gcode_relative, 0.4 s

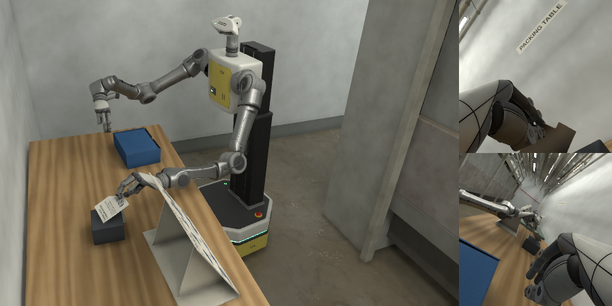R 727 -36 163, 11 41 -91, 23 88 42, 8, tips 17 38 134, 26 62 135, 7 62 135, -11 44 72. L 841 490 152, 88 6 -47, -47 -3 -88, 0, tips 18 -47 133, 25 -58 135, 7 -56 134, -11 -46 61. Base. Camera 1156 1636 1009, -49 -71 -50, -84 54 5

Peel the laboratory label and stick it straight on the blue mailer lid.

T1 G91 G1 X0.0 Y0.0 Z0.0 A0.0 B0.0 C0.0 S8.0
T2 G91 G1 X0.8 Y-2.1 Z9.8 A0.0 B0.0 C0.0 S0.4
